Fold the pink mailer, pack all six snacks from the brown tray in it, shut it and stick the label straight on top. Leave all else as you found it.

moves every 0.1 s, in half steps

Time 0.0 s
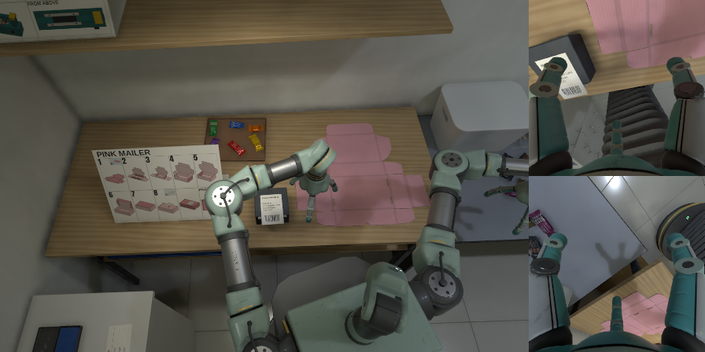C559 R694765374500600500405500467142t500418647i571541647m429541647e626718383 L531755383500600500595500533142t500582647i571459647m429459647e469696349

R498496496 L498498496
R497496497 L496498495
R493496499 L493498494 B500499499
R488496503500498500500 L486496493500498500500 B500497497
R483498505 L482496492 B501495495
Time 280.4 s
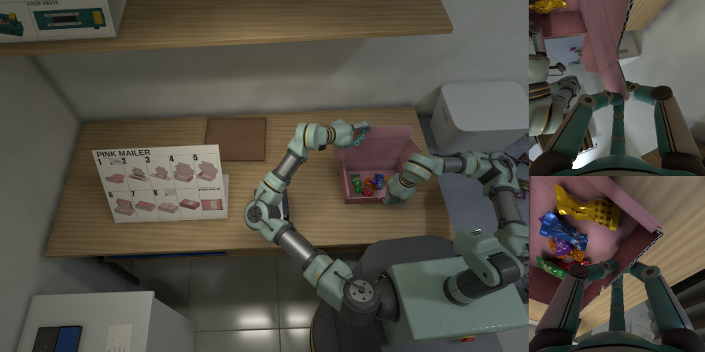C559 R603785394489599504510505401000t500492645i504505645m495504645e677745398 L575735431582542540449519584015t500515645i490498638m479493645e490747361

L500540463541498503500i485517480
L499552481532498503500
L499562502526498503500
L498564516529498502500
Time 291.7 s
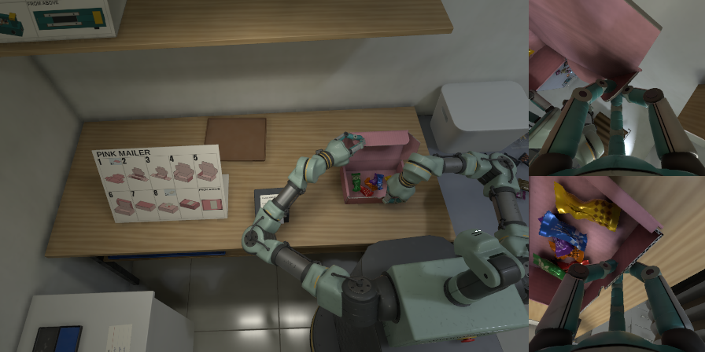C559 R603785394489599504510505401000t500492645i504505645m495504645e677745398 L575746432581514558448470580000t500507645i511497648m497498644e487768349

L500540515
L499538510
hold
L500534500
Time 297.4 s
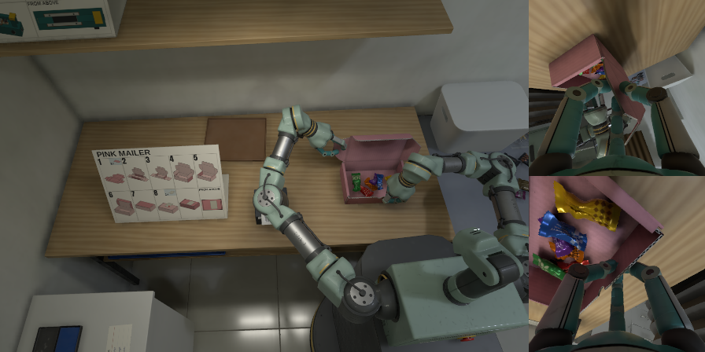C559 R603785394489599503510505401000t500492645i504505645m495504645e677745398 L558759434571571500497503600013t500512647i513492647m486492647e498737369

Lt500494500i495503500m505502500
Lt500499499i494504499m505503500
Li494504499m505503500
Li493505499m500501500
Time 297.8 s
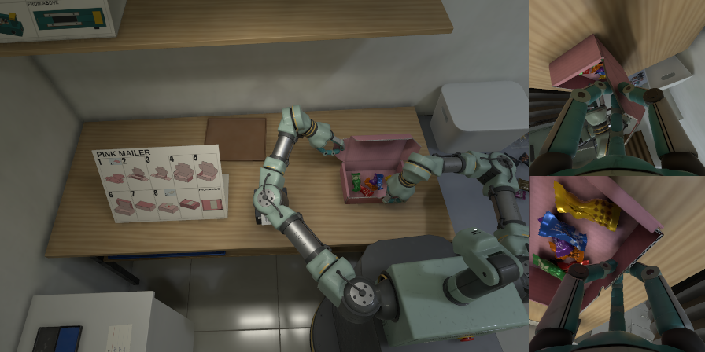C559 R603785394489599503510505401000t500492645i504505645m495504645e677745398 L558759434571571500497503600006t500511647i509494648m491494647e498737369

Lt500490496i492506495m507505495
Lt500478488i479514483m521513484
Lt500469479i469520469m531519471
Lt500469477i469522467m532520469
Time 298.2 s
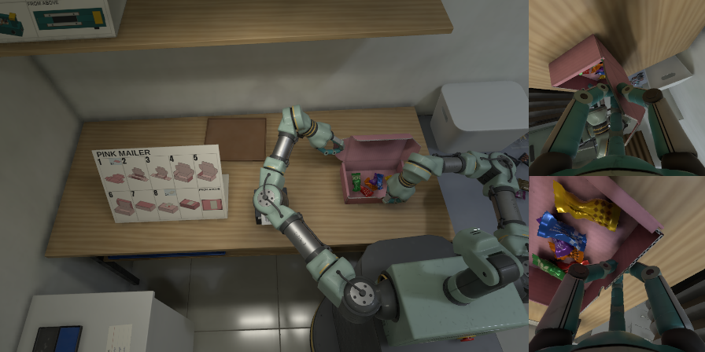C559 R603785394489599503510505401000t500492645i504505645m495504645e677745398 L558759434571571500497503600000t500508646i504494646m494495645e498737369

Lm532520468
Lt500471478i469522466
hold
hold
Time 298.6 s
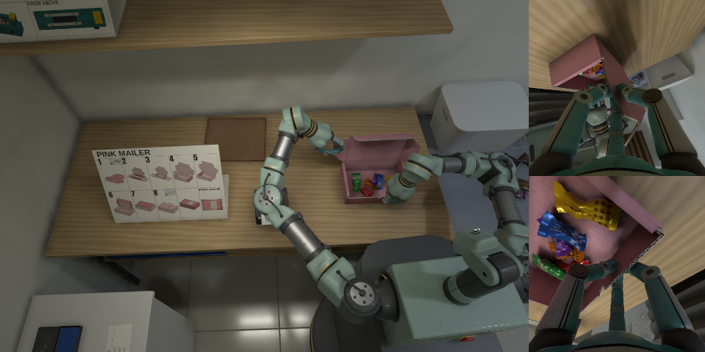C559 R603785394489599503510505401000t500492645i504505645m495504645e677745398 L559760434571571500497504600000t500507646i504494646m494494645e498737369

L499496496491480502500
L500496492481460503500
L501496488475442501500
L501496488471438500500
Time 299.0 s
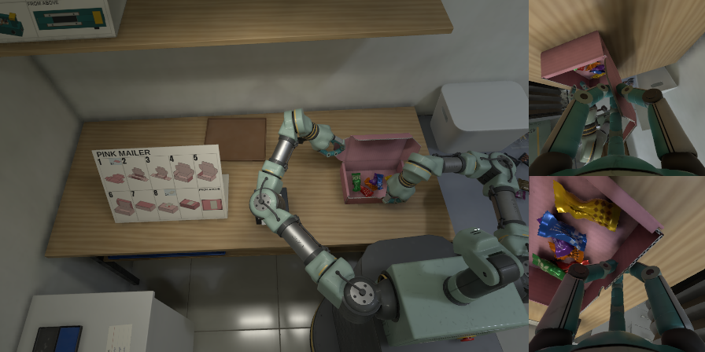C559 R603785394489599503510505401000t500492645i504505645m495504645e677745398 L559759433569572508476514596000t500507646i504494646m494494645e495738367

L502494486471436498500t500471479
L504494487469436498500
L507494481472434496500
L510496478476432497500e479520478
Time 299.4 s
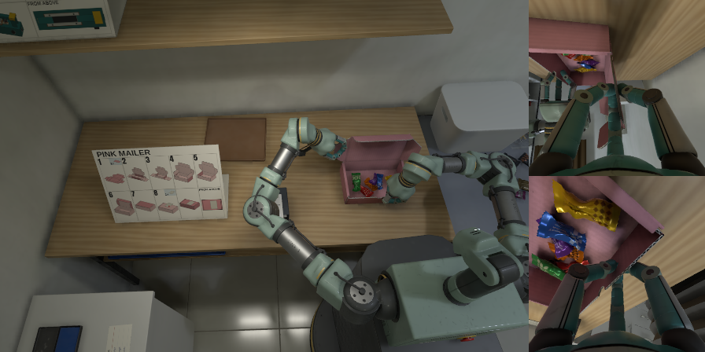C559 R603785394489599503510505401000t500492645i504505645m495504645e677745398 L559759431565573520443529577000t500507646i506496646m497492644e490741362

L517496476478432496500
L524494475480432496500m527523470
L528494475479434494500m526522472
L534494476479434494500t500470478i465518466m524522475
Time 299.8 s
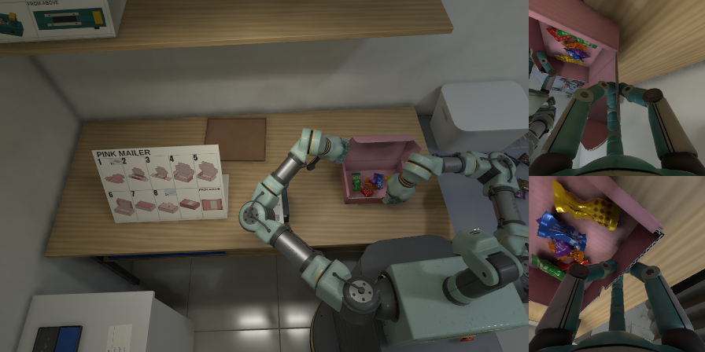C559 R603786394489599503510504401000t500492645i504505645m495504645e677745398 L561758428555575536419536546000t500508647i507498646m500493642e487743359

L536496481479434492500i465517466m522522476
L540498484480434490500
L543498489480434488500
L541498493483438487500m521524477
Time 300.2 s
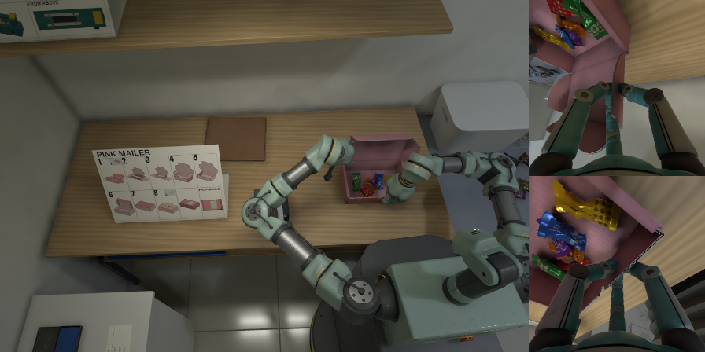C559 R603786394489599503510505401000t500492645i504505645m495504645e678745398 L566758426541578548410542509001t500509647i507498646m502490642e489742361

L533498495487454488500m520526477
L524498496492476492500m518529477
hold
Lt501469478i466518465m516532476
